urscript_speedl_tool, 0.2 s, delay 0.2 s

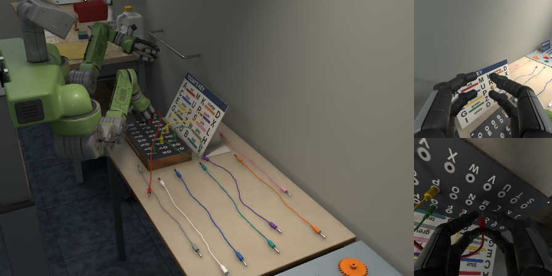R -258 928 1820, 23 90 37, -84 0 54, 12, tips 18 -14 147, 18 14 146, -18 7 147, -18 -10 147. L -229 680 1969, 92 35 -16, -17 -1 -99, 21, tips 18 19 147, 18 -18 147, -18 -18 146, -18 19 146. Base. Camera 1051, 0 49 87, 100 -1 0

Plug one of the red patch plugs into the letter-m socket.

speedl(in_tool([0.011, -0.003, 0.026, 0.00, 0.00, 0.00]), a=5) # right
rq_move(231) # right
set_thumb([0.000, 0.000, 0.000]) # right
set_index([0.000, 0.000, 0.000]) # right
set_middle([0.000, 0.000, 0.000]) # right
set_ring([0.000, 0.000, 0.000]) # right
speedl(in_tool([0.000, 0.000, 0.000, 0.00, 0.00, 0.00]), a=5) # left
rq_move(213) # left
set_thumb([0.000, 0.000, 0.000]) # left
set_index([0.000, 0.000, 0.000]) # left
set_middle([0.000, 0.000, 0.000]) # left
set_ring([0.000, 0.000, 0.000]) # left
set_base([0.000, 0.000, 0.00])
